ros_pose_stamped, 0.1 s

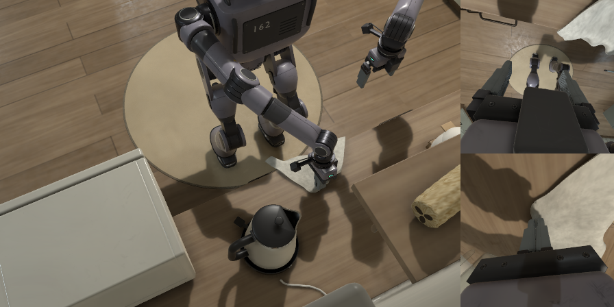R 627 -64 847, 23 -1 -97, -97 0 -23, 5. L 457 185 1071, 0 0 -100, 0 -100 0, 94. Camera 979 -523 2121, -41 17 -90, 42 91 -2
right_pose: {position: {x: 0.6271, y: -0.0635, z: 0.8466}, orientation: {x: -0.702, y: 0.703, z: -0.082, w: 0.078}}
right_gripper: {position: 0.0050}
left_pose: {position: {x: 0.4574, y: 0.1847, z: 1.0707}, orientation: {x: -1.000, y: 0.000, z: 0.000, w: 0.000}}
left_gripper: {position: 0.0940}

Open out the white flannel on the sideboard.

right_pose: {position: {x: 0.6767, y: -0.0629, z: 0.8445}, orientation: {x: -0.685, y: 0.686, z: -0.174, w: 0.171}}
right_gripper: {position: 0.0042}
left_pose: {position: {x: 0.4579, y: 0.1845, z: 1.0706}, orientation: {x: -1.000, y: 0.000, z: 0.000, w: 0.000}}
